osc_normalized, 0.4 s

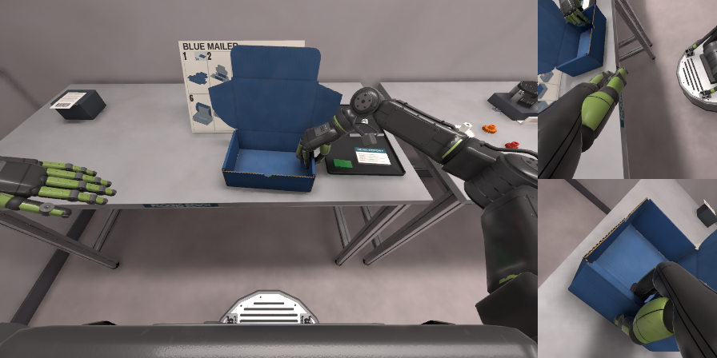R 510 -128 864, 0 2 -100, -2 100 2, 4, tips 16 36 124, 23 55 127, 4 54 123, -12 53 120, -28 51 109. L 272 416 984, -5 13 -99, -34 93 14, 29, tips 55 -104 74, 27 -143 97, 4 -153 102, -17 -145 98, -40 -122 85. Base. Head 0 52. Camera 96 1 1316, 61 0 -79, 0 -100 0

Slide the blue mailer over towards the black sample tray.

[0.000, 0.000, 0.000, 0.000, 0.000, 0.000, 0.59, 0.003, -0.189, 0.047, 0.002, 0.167, 0.029, -0.003, 0.097, 0.020, -0.001, 0.083, 0.008, -0.007, 0.067, 0.005, 0.000, 0.000, 0.000, 0.000, 0.000, 0.000, 0.39, 0.000, 0.000, 0.000, 0.000, 0.000, 0.000, 0.000, 0.000, 0.000, 0.000, 0.000, 0.000, 0.000, 0.000, 0.000, 0.000, 0.000, 0.000, 0.000, 0.000]
